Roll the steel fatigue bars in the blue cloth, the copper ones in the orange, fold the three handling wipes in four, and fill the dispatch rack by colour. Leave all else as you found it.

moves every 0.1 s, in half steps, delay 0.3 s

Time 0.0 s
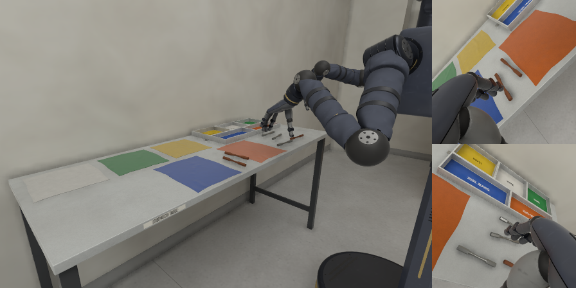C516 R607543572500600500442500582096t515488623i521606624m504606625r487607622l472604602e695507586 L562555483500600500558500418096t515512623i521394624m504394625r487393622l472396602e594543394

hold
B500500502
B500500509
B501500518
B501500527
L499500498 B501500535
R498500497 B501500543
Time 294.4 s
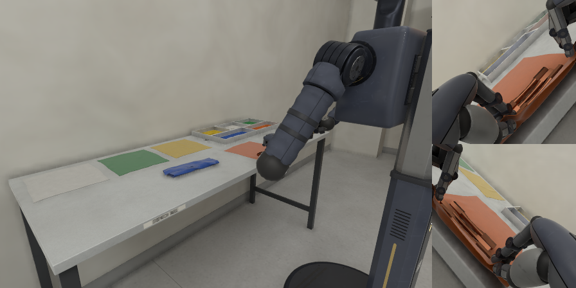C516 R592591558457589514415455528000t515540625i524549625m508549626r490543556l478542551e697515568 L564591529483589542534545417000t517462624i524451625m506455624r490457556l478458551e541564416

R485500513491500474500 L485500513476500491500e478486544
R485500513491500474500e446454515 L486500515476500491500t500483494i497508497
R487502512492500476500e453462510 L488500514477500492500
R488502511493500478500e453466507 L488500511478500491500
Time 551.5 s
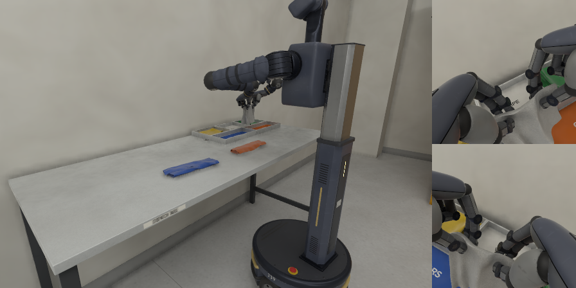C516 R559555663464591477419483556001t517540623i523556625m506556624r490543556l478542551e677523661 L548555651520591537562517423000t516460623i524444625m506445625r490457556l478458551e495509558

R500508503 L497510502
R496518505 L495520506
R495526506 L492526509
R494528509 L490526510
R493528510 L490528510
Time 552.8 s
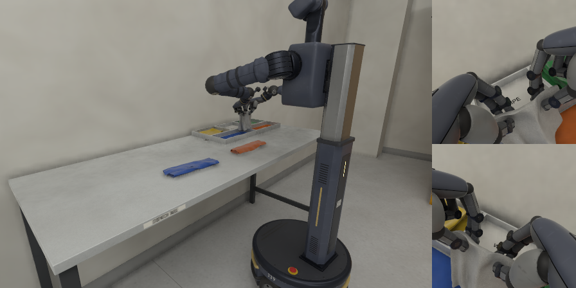C516 R554568669465591477419483557001t517540623i523556625m506555624r490543556l478542551e672528660 L542568657520591537562517423000t516460623i524444625m506445625r490457556l478458551e497514559

R480516520500500497500 L479516518
R481518519 L480518517497500500500
R481518519 L480518517
R481518519500500500500 L480518517
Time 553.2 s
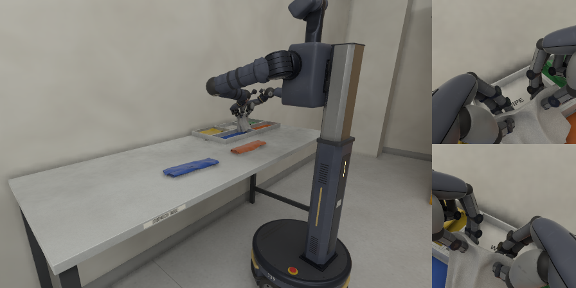C516 R550572673465591476419484557001t517540623i523556625m506555624r490543556l478542551e667530661 L538572661521591536562516423000t516460623i524444625m506445625r490457556l478458551e498516559

R481518519 L480518517e505500506
R483518517500500500500 L480518517
R482516516499500498500 L479516515
R483516517 L479518515499500498500
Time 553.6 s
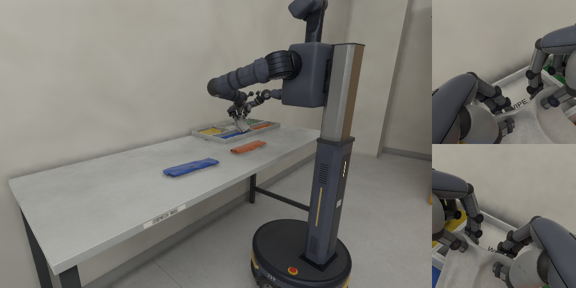C516 R545576677466591476419485557001t517540623i523556625m506555624r490543556l478542551e661532661 L534576665521591535562515423000t516460623i524444625m506445625r490457556l478458551e499517560

R481516519 L480516517
R481516519 L482516516499500498500
R481514519499500498500 L480516517
R483514517 L480514517499500498500
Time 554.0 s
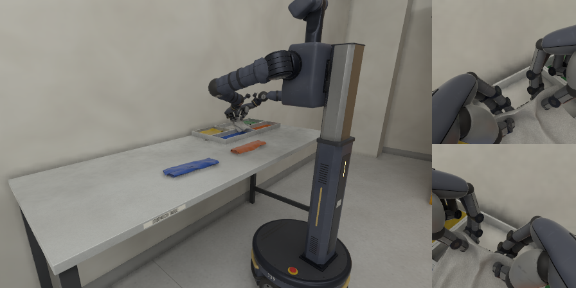C516 R542580680467591475419486557001t517540623i523556625m506555624r490543556l478542551e656533661 L530580669522591534562514423000t516460623i524444625m506445625r490457556l478458551e500518562

R482514516499500498500 L480514517
R483512517499500498500 L480512517497500500500
R483512517499500498500 L482512516e511492519
R486512515 L485510513499498498500
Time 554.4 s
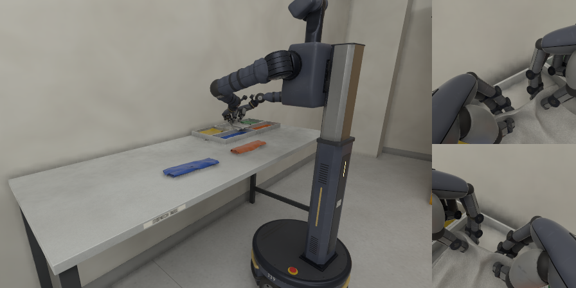C516 R537583684468591474419488557001t517540623i523556625m506555624r490543556l478542551e650534661 L526583672523591533562512423000t516460623i524444625m506445625r490457556l478458551e503519564

R488508511499502498500 L487508510
R493504508 L494504505
hold
hold
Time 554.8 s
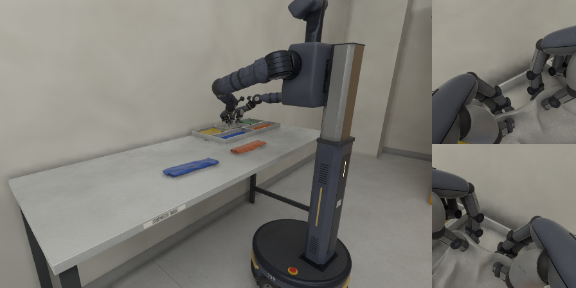C516 R534586688469591473419489557001t517540623i523556625m506555624r490543556l478542551e644534660 L522586676524592532563511423000t516460623i524444625m506445625r490457556l478458551e505518568

R502498499
hold
R500500500 L498500501
R496504505 L494504505499500498500
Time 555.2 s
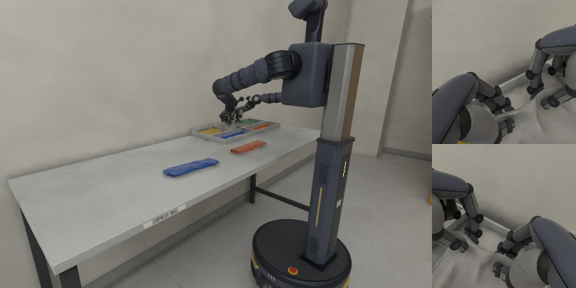C516 R533586688469591473419490558001t517540623i523556625m506555624r490543556l478542551e642534660 L522586676524592532563511423000t516460623i524444625m506445625r490457556l478458551e505518568

R492508509499500498500 L492508509
R487510512 L488510511497502500500
R485512516499500496500 L484514512
R485514516 L482512513498500497500
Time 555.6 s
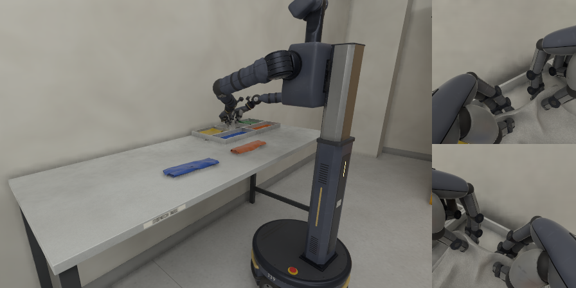C516 R533587689469591473419490558001t517540623i523556625m506555624r490543556l478542551e642534660 L521587677525592532563510423000t516460623i524444625m506445625r490457556l478458551e506518569

R483514515498498497500 L482514513
R485512516 L482514516497500500500
R486512515499500498500 L483514515497500500500
R488512514500502497500 L485510513
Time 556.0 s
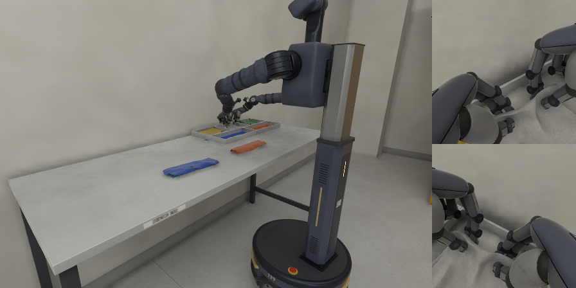C516 R529590692472592472419492558001t517540623i523556625m506555624r490543556l478542551e636534659 L518590680526592530562507422000t516460623i524444625m506445625r490457556l478458551e509518571

R490508510 L487508510499500498500
R495504506499500498500
L496500501
hold
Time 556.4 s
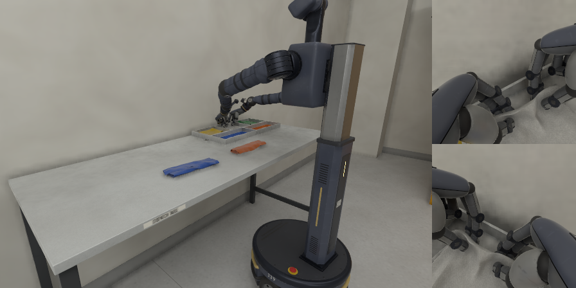C516 R526592695473592471418494558001t517540623i523556625m506555624r490543556l478542551e628534658 L515593683527592528562506422000t516460623i524444625m506445625r490457556l478458551e513519575

L500500500
hold
R502500499t499506497i499497498m500499498r500499502l501499501 L500500497t500494498i499503499m500502498r500501502l500501501
R503498498501500502500t498494500i500506499m500507500r500498506l501498505 L502500496t499507500i500494500m501493500r500503504l501502503
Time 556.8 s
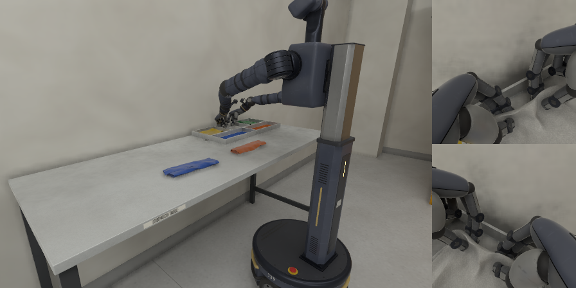C516 R526593695474592470418495558001t517540623i523556625m506555624r490543556l478542551e626534657 L514593683528592528562505422000t516460623i524444625m506445625r490457556l478458551e515520576

R503498498t498486501i501512500m500513501r500497507l500499506 L502498496t499515501i500488500m501486500r500502508l501502507
R503498498t498483502i501513501m500513502r500499507l500499507 L503498498t499517502i500487501m500486501r500501507
R502498496t499489501i500508501 L506498498501500502500t499511501i500492500
R502498496501500502500i500503500m500503500r500501503l501499503 L505498496i500497500m500497500r500500502l500500502
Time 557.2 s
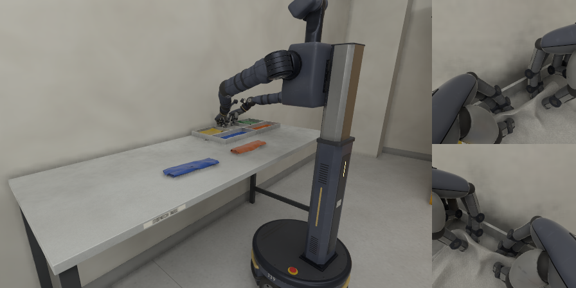C516 R526593695473592471418494558006t516538622i523559624m506559624r490541559l479540554e627534657 L514593683527592528562505422005t516462623i524441625m506442625r490459559l479460553e514520576

R502498496t500499500r500500502e509496506 Lt500501500r500500502
R503496498 L500496497503500500500r500500501
R502490499501500502500 L502492499
R502486499502500503500 L502486499501500502500
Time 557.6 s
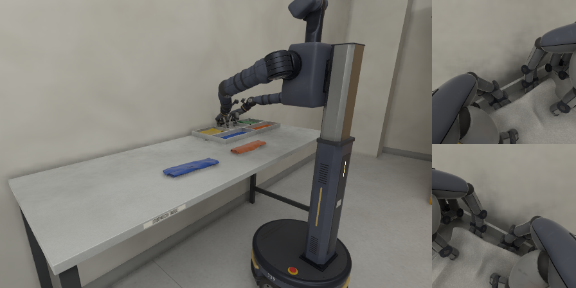C516 R527592694472592471419494558030t515524624i524569625m506570625r490541565l479539559e628534658 L515593682527592529562506422030t515475624i524431625m506430625r490460565l479461559e513520575

R502480499 L502478499502500503500e488484497
R502472499502500503500 L502472499504500502500e485480493
R499468498 L502470499
R500470497501500502500 L503470498501500502500
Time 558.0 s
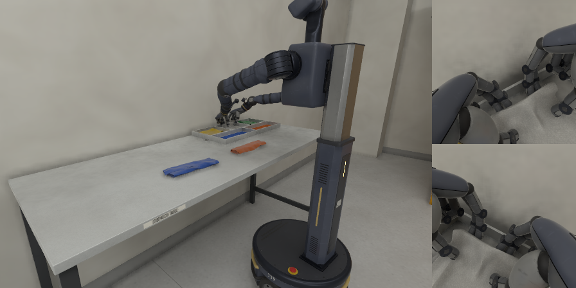C516 R527590694471592472419492557031t515524624i524569625m506570625r490540566l479539560e631533659 L515591682526592530562508422030t515476624i524431625m506431625r490460566l479461559e512519574

R506472495 L505470494
R516472495503500500500 L508472487500500503500
R527472493503500498500 L513472478498498504500
R534474489505500496500 L519470471496498505500
